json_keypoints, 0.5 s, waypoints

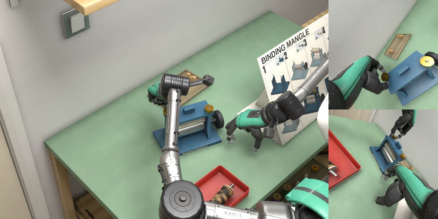R 434 18 883, 0 1 -100, 96 29 0, 59, tips 15 10 124, 24 84 126, 6 84 125, -10 40 66, -21 39 60. L 639 140 953, 0 0 -100, -90 43 0, 17, tips 13 -25 124, 17 -69 125, 6 -44 69, -10 -41 62, -21 -40 56. Base. Camera -108 850 1967, 52 -49 -70, -68 -74 1
{"right": {"points": [433.9, 16.9, 1003.3, 396.2, 5.9, 883.2, 471.8, 29.2, 883.3], "thumb": [15.1, 9.7, 124.1], "index": [23.9, 83.7, 125.6], "middle": [6.4, 83.9, 125.1], "ring": [-9.9, 40.4, 66.2], "little": [-21.0, 39.0, 59.5]}, "left": {"points": [639.3, 139.6, 1073.3, 622.9, 147.5, 953.3, 655.9, 131.6, 953.4], "thumb": [13.3, -25.1, 124.3], "index": [16.7, -68.8, 124.8], "middle": [6.4, -44.5, 68.9], "ring": [-10.2, -41.4, 62.4], "little": [-20.9, -40.2, 56.4]}, "base": [0.0, 0.0, 0.000]}

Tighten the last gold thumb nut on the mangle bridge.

{"right": {"points": [433.9, 17.0, 1003.2, 396.0, 5.9, 883.1, 471.9, 29.2, 883.3], "thumb": [15.1, 10.3, 124.1], "index": [23.9, 83.0, 125.6], "middle": [6.4, 83.2, 125.1], "ring": [-9.9, 40.5, 65.8], "little": [-20.8, 39.0, 59.6]}, "left": {"points": [639.3, 139.6, 1073.4, 630.4, 143.9, 953.4, 648.4, 135.2, 953.4], "thumb": [12.1, -45.6, 120.1], "index": [17.8, -49.4, 120.2], "middle": [6.4, -44.5, 69.9], "little": [-20.6, -40.2, 56.5]}, "base": [0.2, 0.1, 0.000]}
